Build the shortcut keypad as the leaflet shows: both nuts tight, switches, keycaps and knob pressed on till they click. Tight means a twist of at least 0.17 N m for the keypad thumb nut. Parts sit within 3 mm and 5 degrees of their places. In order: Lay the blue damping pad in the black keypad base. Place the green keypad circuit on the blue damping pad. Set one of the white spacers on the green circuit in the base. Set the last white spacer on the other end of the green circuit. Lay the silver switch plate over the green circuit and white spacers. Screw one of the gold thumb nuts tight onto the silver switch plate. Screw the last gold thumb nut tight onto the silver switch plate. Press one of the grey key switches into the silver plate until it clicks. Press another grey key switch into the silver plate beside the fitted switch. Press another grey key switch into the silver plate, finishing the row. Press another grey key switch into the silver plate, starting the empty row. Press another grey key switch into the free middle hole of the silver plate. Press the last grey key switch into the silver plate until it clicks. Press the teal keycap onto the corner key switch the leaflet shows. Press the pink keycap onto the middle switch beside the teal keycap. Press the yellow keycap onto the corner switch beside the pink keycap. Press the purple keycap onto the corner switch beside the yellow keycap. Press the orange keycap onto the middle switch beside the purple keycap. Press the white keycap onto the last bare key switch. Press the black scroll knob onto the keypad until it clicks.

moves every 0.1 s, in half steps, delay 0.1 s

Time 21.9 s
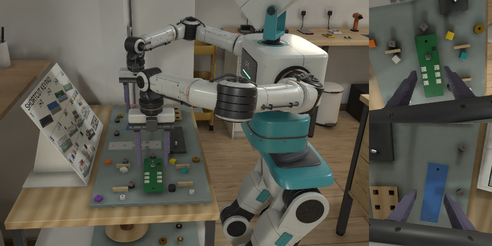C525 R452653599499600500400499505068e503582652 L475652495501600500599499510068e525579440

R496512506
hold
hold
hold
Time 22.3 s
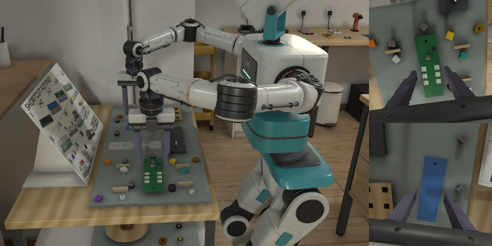C525 R450656601498600501400498505068e502583653 L475652495501600500599499510068e525579440

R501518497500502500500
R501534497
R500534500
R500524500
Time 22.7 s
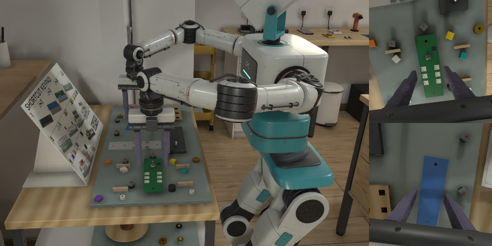C525 R450661600498600501400498506068e502585653 L475652495501600500599499510068e525579440

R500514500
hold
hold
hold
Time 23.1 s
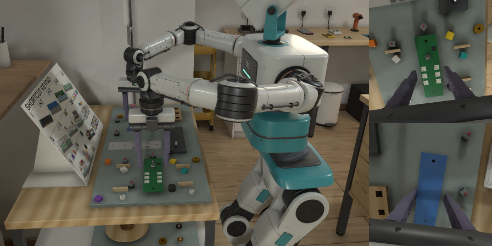C525 R450663601498600501400498506068e502586653 L475651495501600500599499510068e525579440

R500494500
R500484500
R497476499
R498478501
R498488501
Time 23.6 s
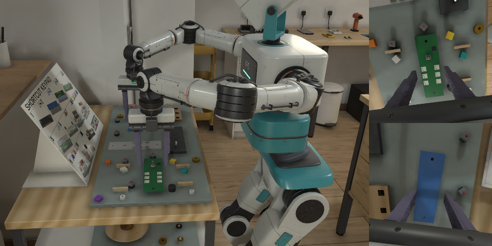C525 R450660600498600501400498506068e502585653 L475652495501600500599499510068e525579440

R500496500
hold
hold
R509498490
R517496481
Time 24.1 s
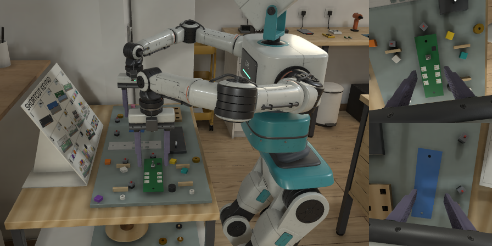C525 R450658601498600501400498506068e502584653 L475651495501600500599499510068e525579440

R518498479
R516502484
R507502491
hold
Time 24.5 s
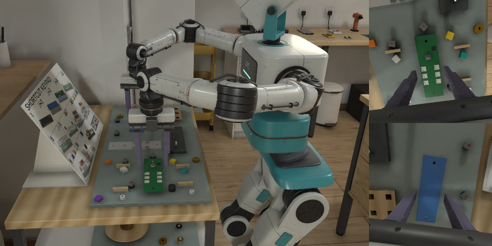C525 R454658597498600501400498506068e502584652 L475651495501600500599499510068e525579440

hold
hold
R500512500
R500524500
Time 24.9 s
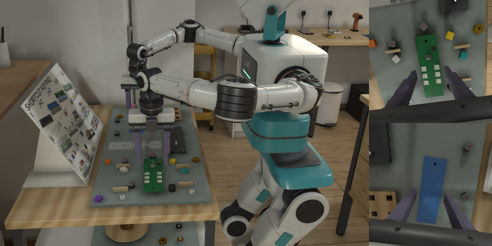C525 R454658596498600501400498506068e502584652 L475652495501600500599499510068e525579440

R501524502e501504502
R500518500
R500510500
hold
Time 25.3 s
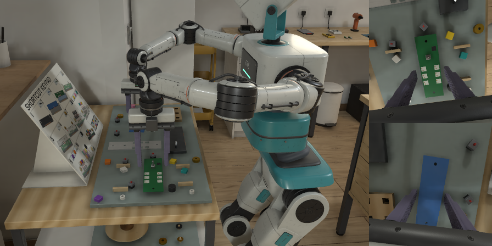C525 R454663596498600501400498506068e502585652 L475651495501600500599499510068e525579440

hold
R500502500500498500495
hold
R500502500500500500500
hold
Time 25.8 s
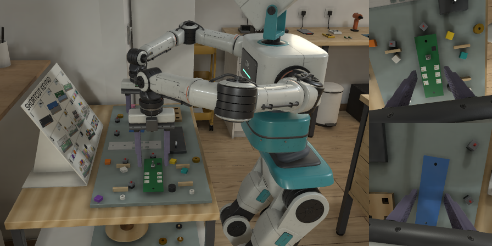C525 R454663596498600501400498506063e502585652 L475652495501600500599499510068e525579440

R501502502500500500495
hold
R500502500500500500495
hold
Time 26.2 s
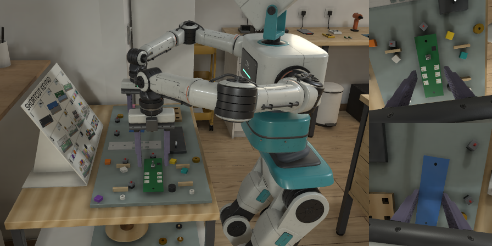C525 R454663596498600501400498506058e502585652 L475652495501600500599499510068e525579440

R500502500500500500495
hold
R500494500500500500504
R500478500
R500454500
R500432500
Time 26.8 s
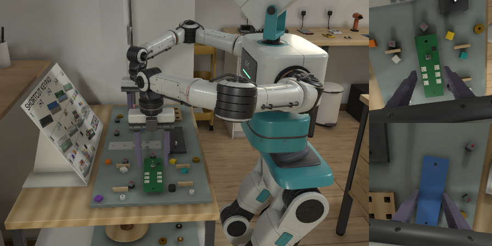C525 R454659596498600501400498506057e502585652 L475652495501600500599499510068e525579440

R507436491
R519460476500498500500
R537484455502496499500
R557494434502494499500e492482477
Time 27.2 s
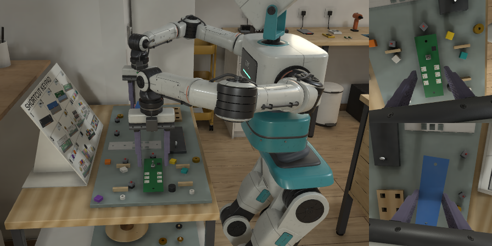C525 R457648593498600501400498505057e503580652 L475651495501600500599499510068e525579440

R573498418499492498500
R577498412499492498500
R579500409497492499500
R579502409497492499500
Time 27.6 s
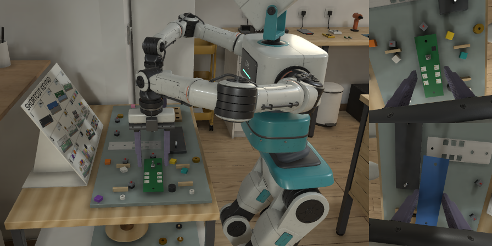C525 R473648575498600502400498499057e500576645 L475651495501600500599499510068e525579440

R574506420499494498500
R561510432500494500500
R544514451
R526516472497498499500e495500479
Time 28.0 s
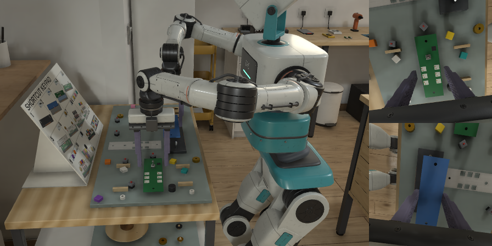C525 R488649558497600501400498494057e496575633 L475651495501600500599499510068e525579440

R513512487
hold
R500502500
hold
